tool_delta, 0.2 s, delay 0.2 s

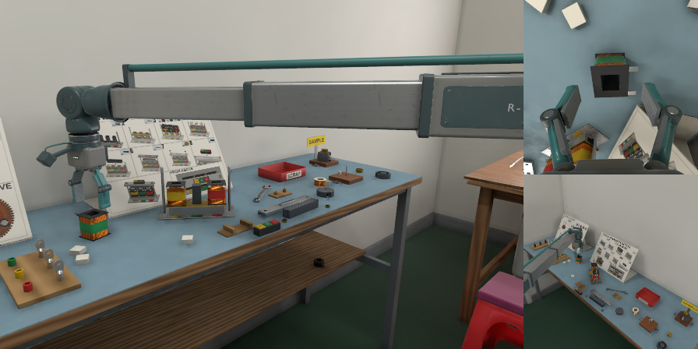R -391 299 847, 0 100 0, -88 0 47, 76. Base. Camera 384, 0 26 97, 100 -1 0

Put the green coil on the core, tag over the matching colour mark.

R499499513500500500500 B500500500
